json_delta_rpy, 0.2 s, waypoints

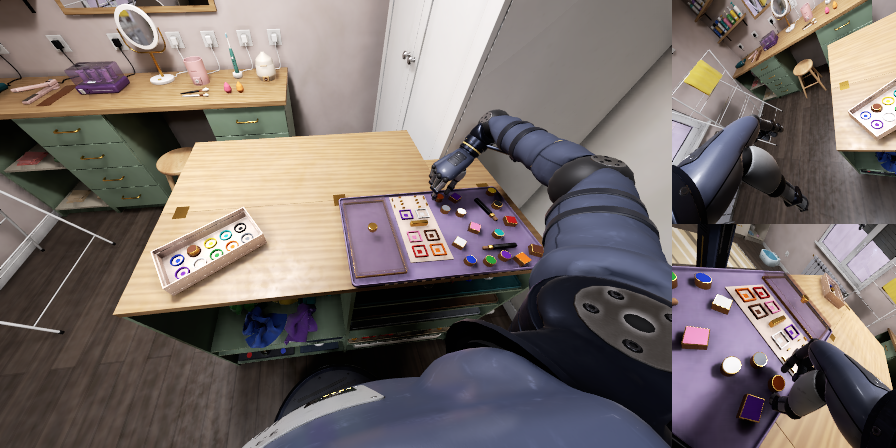R 483 -532 32, 0 0 -100, -9 100 0, 22, tips 15 21 125, 15 73 126, 7 43 74, -10 40 66, -22 39 60. L 381 421 309, 0 0 -100, -97 -26 0, 96, tips 15 12 123, 21 -106 124, 4 -106 125, -13 -107 122, -28 -104 102. Camera 121 -28 537, 58 -23 -78, -37 -93 0

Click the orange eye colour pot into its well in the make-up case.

{"right": {"position": {"x": 0.1, "y": -0.1, "z": -6.1}, "rotation": {"roll": -0.1, "pitch": -0.1, "yaw": 0.0}, "grip": 0.14, "thumb": {"thumb_x": 0.0, "thumb_y": 6.0, "thumb_z": 0.0}, "index": {"index_x": 0.0, "index_y": -6.0, "index_z": 0.0}, "middle": {"middle_x": 0.0, "middle_y": -0.1, "middle_z": -0.2}, "ring": {"ring_x": 0.0, "ring_y": -0.1, "ring_z": 0.0}, "little": {"little_x": 0.2, "little_y": 0.0, "little_z": 0.0}}, "left": {"position": {"x": -0.2, "y": 0.3, "z": -0.1}}}
